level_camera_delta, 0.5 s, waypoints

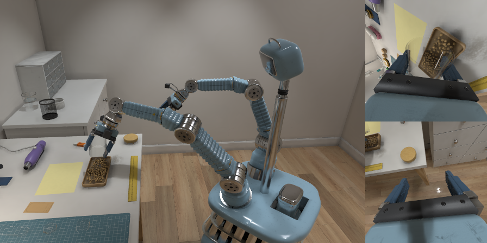R -104 620 1344, -71 70 -9, -13 -1 99, 94. L -370 657 1020, -45 82 -35, 80 54 24, 78. Camera 738, 1 44 90, 100 -2 0

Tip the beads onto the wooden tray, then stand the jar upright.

R500500501 L502498544539493518490
